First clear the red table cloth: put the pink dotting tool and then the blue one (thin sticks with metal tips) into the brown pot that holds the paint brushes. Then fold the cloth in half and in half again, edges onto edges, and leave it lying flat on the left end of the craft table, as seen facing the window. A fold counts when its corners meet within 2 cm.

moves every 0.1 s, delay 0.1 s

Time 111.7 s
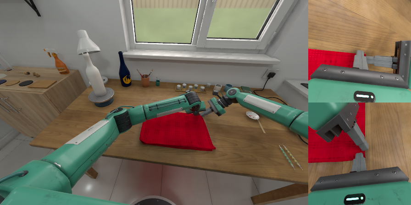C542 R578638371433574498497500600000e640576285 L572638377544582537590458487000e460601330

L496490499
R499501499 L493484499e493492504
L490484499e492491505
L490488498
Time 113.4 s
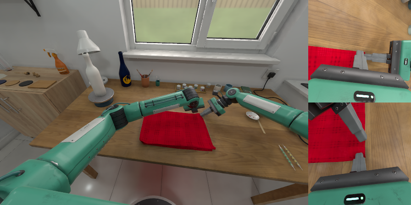C542 R578638371433574498497500600000e639576285 L568631376544582536590458487000e455598331

R500495499
R501492500
R505490500
R509488501
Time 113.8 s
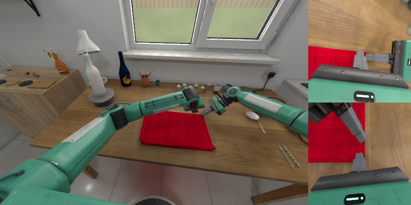C542 R579636371433574498497500600000e640575285 L568631376544582536590458487000e455598331

R511488502
R510489502
R506493501
hold
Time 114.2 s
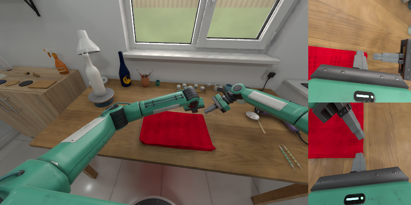C542 R584632372433574498497500600000e640573284 L568631376544582536590458487000e455598331

hold
hold
L487497496498500502510
L473494492497501505513
L461491489495502507500
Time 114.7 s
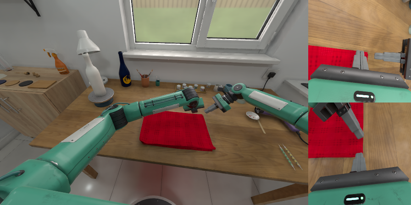C542 R584632372433574498497500600000e640573284 L564630375542584535591460488013e451598332

L453490487494502508509
L450491486493502508500e466492505
L450493485493502509508e467491504
L450494485493502509500e469492502
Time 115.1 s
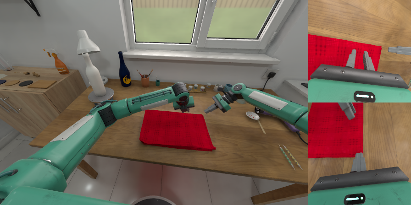C542 R584632372433574498497500600000e640573284 L547627370534590527594468488022e440595334

L449494485493501510508
L448496485493501510500
L448498485493502509509
R499499499 L449499485492502509500
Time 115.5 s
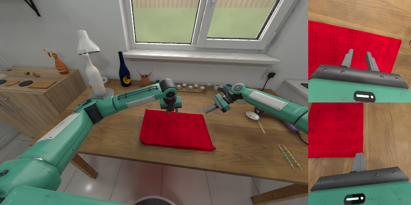C542 R584632372433574498497500600000e640573284 L525625364522596518597480488038e425593334

L449500485492502509508
L449502485493502509500e468494494
L450503485493502509505
L457502488494501508500
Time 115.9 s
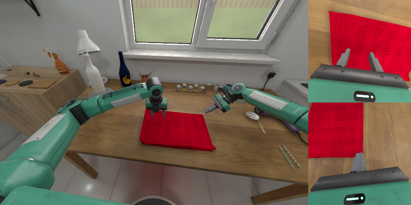C542 R584632372433574498497500600000e641573284 L503625358509599507599492487055e410591331

L467502490495501506500
L482501494497501504500
hold
hold
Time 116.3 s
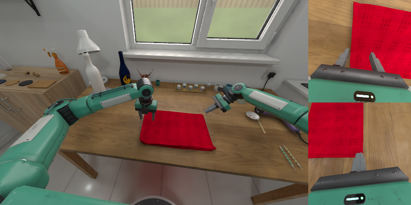C542 R584631372433574498497500600000e641573284 L489626354500600500599500485060e401589329

hold
L510512498
L519524497
L516526498
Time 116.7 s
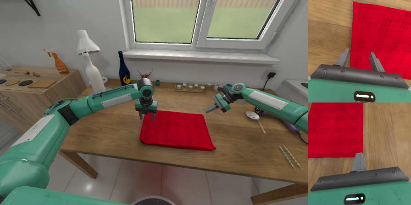C542 R584631372433574498497500600000e641573284 L491628354500600500599500486060e403591329

L508522499
L502516499
L498510499
L493505499
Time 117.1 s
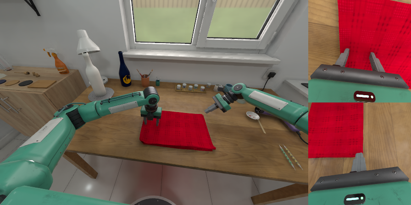C542 R584631372433574498497500600000e641573284 L496638353500600500599500485060e407596329

R498499499 L485502498
R490498500e496497506 L468502497
R480495501500499500500 L451502496e457493483
R465491502500497500500 L443502496
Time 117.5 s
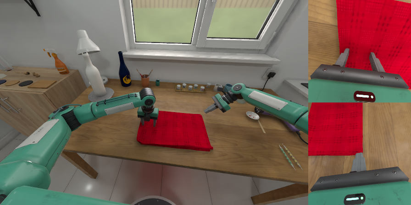C542 R582631373433574498497500600000e640572285 L489639353500600500599500485060e400596326

R454490503500496500500 L443502497
R450491503500496499500e481499521 L444502498
R449491503500496500500e478496524 L443502498
R449492503500496500500e476497524 L443503499
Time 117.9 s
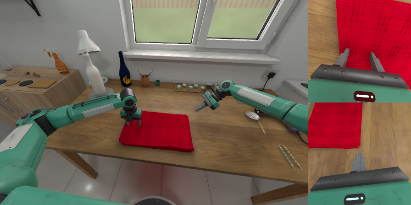C542 R565628374433574494492500600000e635572292 L465639352500600500599500485060e380592316

R449493503500496500500e474500524 L443503500
R449494503501496500500e473500523 L443502501
R449495503501496500500e470500524 L443503501
R449495503500496500500e467501524 L444503502
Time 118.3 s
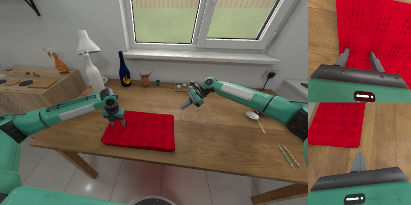C542 R542626376434575490485500599000e624571302 L441639353500600500599500485060e363586302

R449497503500496500500e465502523 L443503502
R449498503500496500500e463502522 L443503503
R449498503500496501500e462502520 L444503504
R450499503501496501500e460503519 L445503505
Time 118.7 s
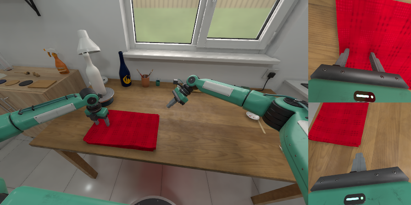C542 R519624378435575485479500598000e609570312 L417639354500600500599500485060e352580288

R450501503501496500500e457505517 L444503505
R450502503500496500500e454506515 L444503505
R451503503500496500500e453504513 L445503506
R450503503500496500500e448505512 L445503506
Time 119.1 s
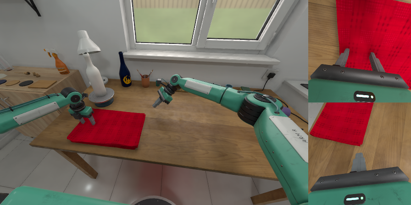C542 R494626380436574480471500596000e586573320 L391640358500600500599500485060e346574276

R450503503501496500500e446507509 L444503506
R451504503501496500500e444506505 L445503505
R450506503500497500500e437507502 L448503505
R450507503500497500500e431508497 L460503503
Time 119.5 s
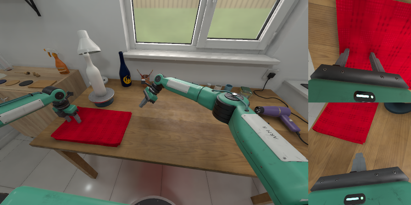C542 R475627382437574477466500594000e568574323 L370639361500600500599500485060e344571272

R452508503501496500500e424508489 L474503501
R464506502501497500500e430505486 L487503500
R477503500e446503486
R491501500501500500500
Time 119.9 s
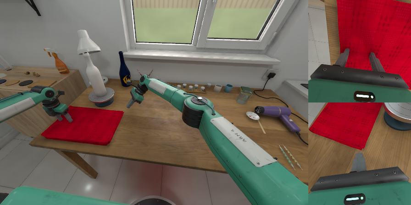C542 R455630383439574473460501592000e538577319 L359639362500600500599500486060e344570271

hold
hold
hold
hold
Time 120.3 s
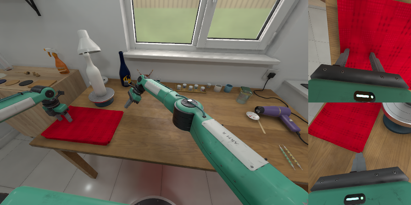C542 R452631384439574473460500592000e531577317 L358639362500600501599500486060e344570271

hold
hold
R502499497
hold
hold
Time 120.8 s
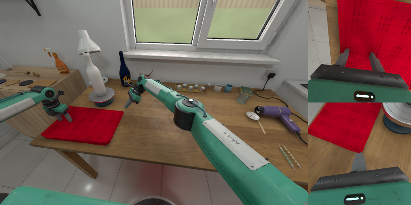C542 R452631383439575474460500592000e532577318 L358639362500600501599500486060e344570271

R501498498
hold
L500497498500500500490
L500485498499500500490
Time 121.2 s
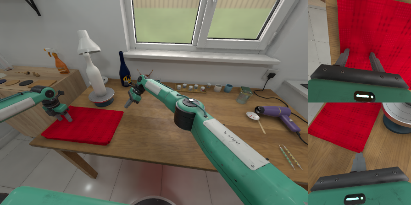C542 R452631384439575474460500592000e532577318 L358639362500600500599500486060e344570271

L497474493500500500490
L493468482501500500489
L488474470500500500480
L483485463
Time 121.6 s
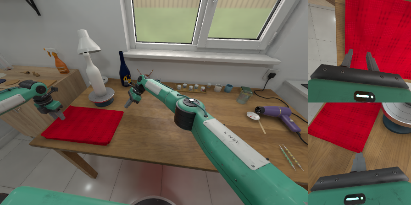C542 R452631383439575474460500592000e533577317 L356629356500600501599500486030e343567266

L482499462500500500492
L485509467
L490516477
L496522488
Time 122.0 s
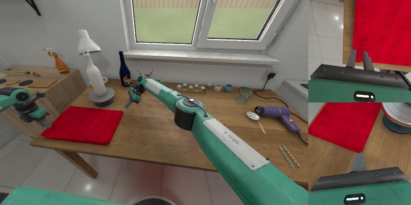C542 R453631384439575474460500592000e533577318 L349630342500600500599500485021e340558251

L499522496
L500516499
R502499497 L501508499
L501502498500500500497
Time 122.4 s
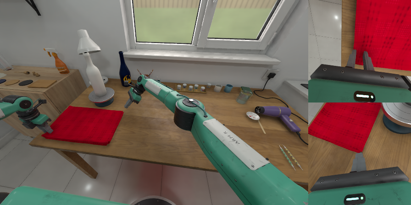C542 R452631383439575474460500592000e533577318 L348639340500600500599500486021e340558250

L501499499500500500496
L501499499
L501499499500500500503
L500499499
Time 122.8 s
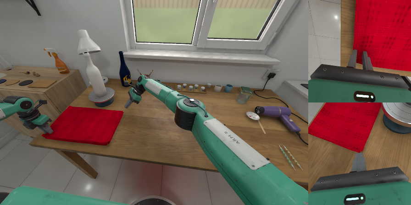C542 R453631383439575474460500592000e533577318 L348639340500600500599500486017e340558251

hold
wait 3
L502499499
L503499499
hold
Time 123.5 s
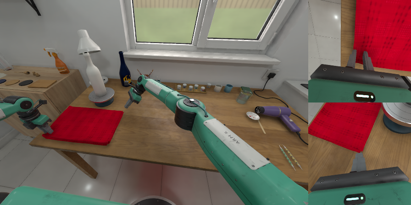C542 R453631383439575474460500592000e533577318 L348639340500600500599500486020e340558251

hold
hold
hold
L500488499500500500497
L502476499500500500495
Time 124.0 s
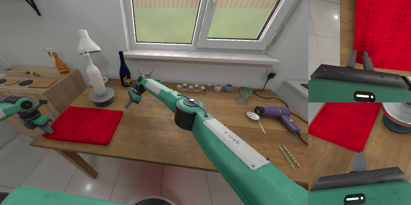C542 R453631383439575474460500592000e533577318 L348637340500600500599500486018e340558250

L511467496
L523465493
L535477490
L544491487500500500497
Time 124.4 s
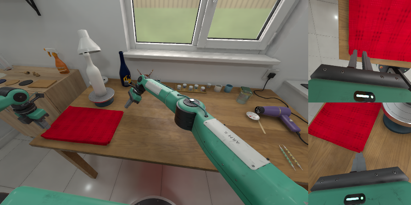C542 R453631383439575474460500592000e533577318 L358625337500600500599500486015e339555247

L548499486
L549501486
L549501486
R501499498500501500500 L549500485500500500497
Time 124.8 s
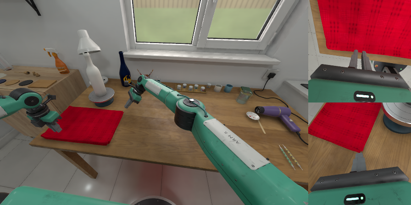C542 R453631383439575474460500592000e533577318 L379625331500600500599500486012e340556248

R498501496500505500500 L548500486
R495502492500511500500 L549501486
R495504491500515500500 L549500486
R493505490500518501500 L550500485
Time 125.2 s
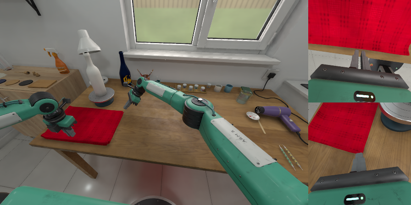C542 R450633381436575483474500597000e546578321 L401626325499600500599501486007e340561256

R492505490500518501500 L548501486
R493506491500517500500 L549503486500500499493e508518534
R495508493500510500500 L548506488e513521538
R497508495 L547508489e515523540
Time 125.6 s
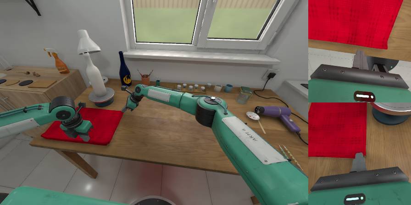C542 R447635378434575498496500600000e555578322 L419627320500600501599500486000e342567266

R499507496 L540510491e517523536
R500505497 L530508494
L516505496
L505501498
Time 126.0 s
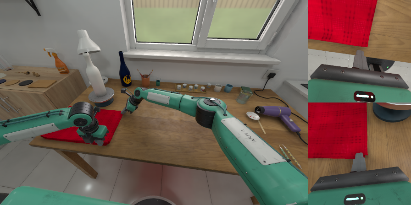C542 R446638377433574498497500600000e555580322 L435631317500600500599500486000e349577281

hold
hold
L501499499
L500503499
L499509500
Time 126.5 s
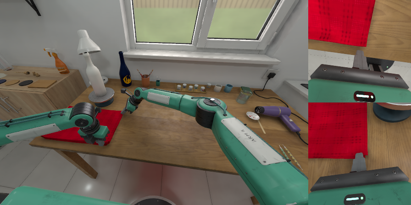C542 R446638377433574498497500600000e555580322 L435631317500600500599500486000e349577282

L499513501
L501514502
L501511502
L501507502
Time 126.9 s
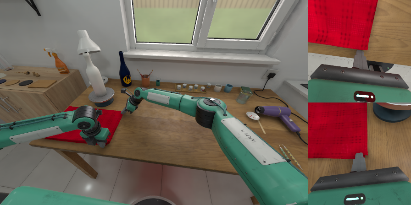C542 R446638377433574498497500600000e555580322 L435637318500600500599500486000e349579282

L501505502
L501505501
L501504499
L501503499
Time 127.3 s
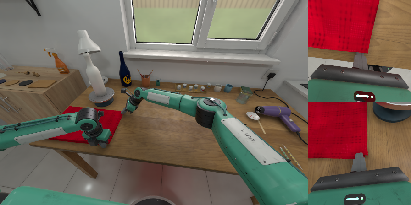C542 R446638377433574498497500600000e555580322 L435640319500600500599500486000e350580282

R500500500
R500500501
R501500502
R501500503
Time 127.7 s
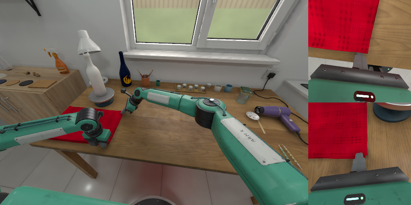C542 R446639378433574498497500600000e554580322 L435640319500600501599500486000e350580282

R501500503
R501500503
hold
R501500501
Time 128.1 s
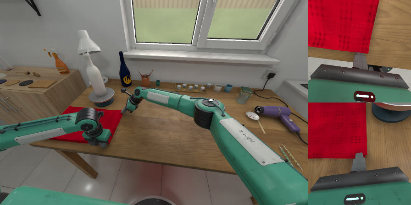C542 R446638379433574498497500600000e553580322 L435640319500600501599500486000e350580282

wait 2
R501500501
hold
R500500501
R500499502
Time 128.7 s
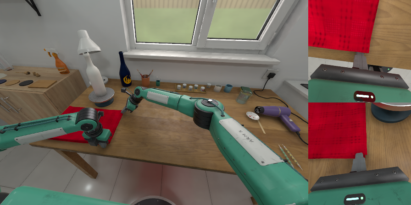C542 R446638380433574498497500600000e553581322 L435640319500600501599500486000e350580282

hold
R500499501
R500497500
R501496500
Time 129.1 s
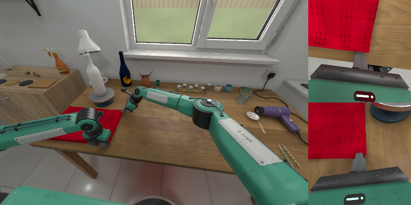C542 R446638380433575498497500600000e552580321 L435640319500600501599500486000e350580282

R502494500
R504492500
R506491501500495500500
R508492503500490500500
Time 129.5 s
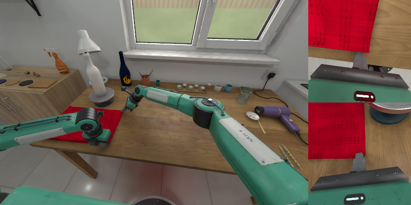C542 R446636381433575498497500600000e553579322 L435640319500600501599500486000e350580282

R508492505500487500500
R508491505500486500500
R508492504500488500500
R506494502500491500500
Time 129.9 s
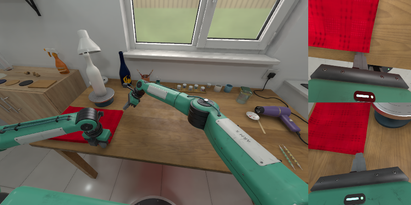C542 R450632383435575484476500597000e544579320 L435640319500600501599500486000e350580282

R504496500500494500500
hold
hold
hold
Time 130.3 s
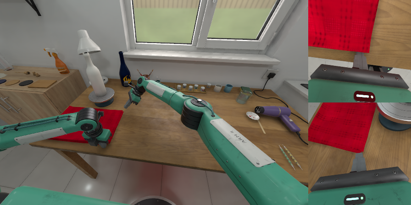C542 R451631384437575479469500595000e540579320 L435640319500600501599500486000e350580282

L501500499
L501496499499500500510
L500487498
L498478498500500500514
L496481508
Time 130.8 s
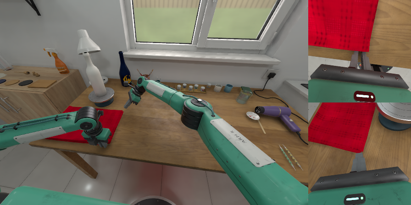C542 R451631384437575479469500595000e540579319 L435637319500600500599500486010e350579282

R501498498 L495489518
L496502514
L498510506
L500513500
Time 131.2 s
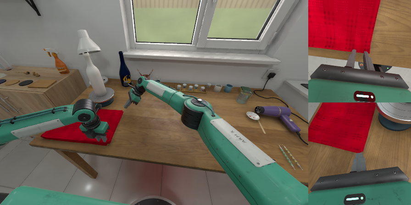C542 R451631384437575479470500595000e540579319 L432634324500600500599500486022e350579282

L501513499
L501511499
L501511499
L500510499
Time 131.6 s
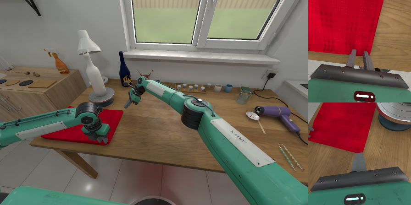C542 R451631384437575480470500595000e540579320 L432638325500600500599500486022e350580283

L500503499
L500498499
L500493499500500500506
L498485499
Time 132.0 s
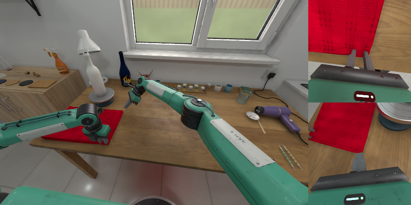C542 R451631384437575479470500595000e540579319 L432639324500600500599500486024e350580282

L495478499500500501507
L485473500
L476471501500500500505
L475474501
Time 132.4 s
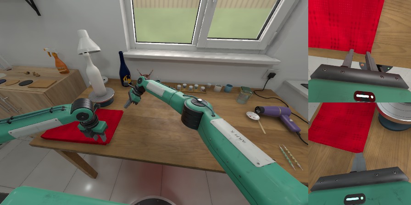C542 R451631384437575479470500595000e540579319 L427629324500600500599500486040e346573276

L480481500
L489489500
hold
hold
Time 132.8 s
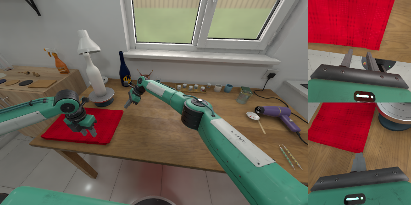C542 R451631384437575479470500595000e541579320 L420622325500600500599500485040e344570272

hold
L487499501501500500497
L472499503500500500493
L459498504500500500500
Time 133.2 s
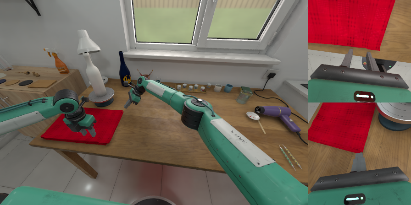C542 R451631384437575479470500595000e540579319 L418622325500600500599500486037e344569269

L452498505500500500496
L448498505
L449498506500500501496
L448498506
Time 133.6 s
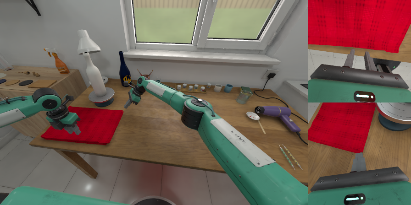C542 R451631384437575479470500595000e541579320 L397622328501600500599499486029e340561255

L448498506501500500496e498491480
L449498506501500500500
L449499505500500501495
L450505505500500501500
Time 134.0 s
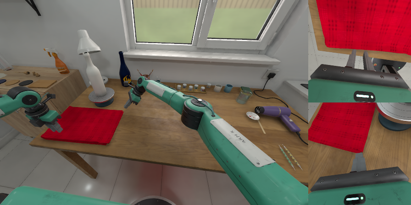C542 R451631384437575479470500595000e541579320 L371622332501600500599499485016e339555244

L452512505
L461520504
L472526502
L485528501
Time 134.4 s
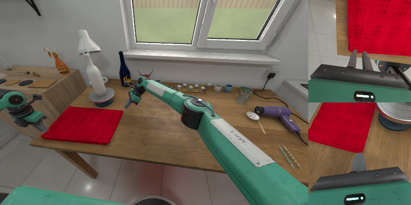C542 R452631384437575479470500595000e541579320 L353627334501600500599499485016e339554243

L496525499500500500497
L501518499
L501511499
L501505499
